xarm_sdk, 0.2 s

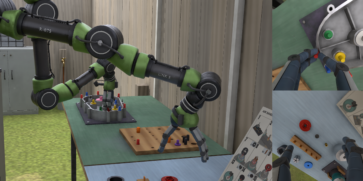R 706 -237 134, 0 -1 -100, 94 -34 0, 126, tips 0 -75 146, 12 74 147, -12 74 147. L 339 486 88, -2 -6 -100, 17 98 -7, 0, tips 0 9 145, 12 -8 147, -12 -9 147. Base. Camera 668 -1392 567, -10 97 -20, 99 11 3
right.set_servo_cartesian([706.4, -236.7, 133.6, -180.0, 0.4, 70.2])
right.set_gripper_position(850)
right.move_thumb(0.0, -74.9, 145.6)
right.move_index(11.5, 73.6, 146.7)
right.move_middle(-11.5, 73.6, 146.7)
left.set_servo_cartesian([339.4, 486.3, 87.6, -176.2, -0.5, 170.2])
left.set_gripper_position(1)
left.move_thumb(0.0, 8.8, 145.5)
left.move_index(11.5, -8.2, 146.6)
left.move_middle(-11.5, -8.6, 147.3)
base.move(0.0, 0.0, 0.0)

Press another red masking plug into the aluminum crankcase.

right.set_servo_cartesian([706.5, -236.5, 133.6, -180.0, 0.4, 70.2])
left.set_servo_cartesian([340.4, 486.5, 85.0, -176.2, -0.5, 170.2])
left.set_gripper_position(3)
left.move_thumb(0.0, 5.6, 144.3)
left.move_index(11.5, -5.7, 145.3)
left.move_middle(-11.5, -4.9, 146.1)
